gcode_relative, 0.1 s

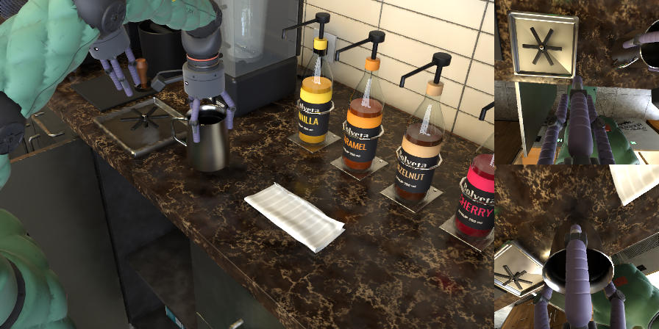R 568 -16 121, 0 0 -100, -3 -100 0, 85. L 474 139 195, 26 0 -96, 51 -85 14, 33. Camera 35 -782 681, 53 62 -58, 76 -65 0

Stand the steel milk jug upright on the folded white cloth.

T1 G91 G1 X2.9 Y-16.9 Z1.1 A0.0 B0.0 C0.0 S60.9
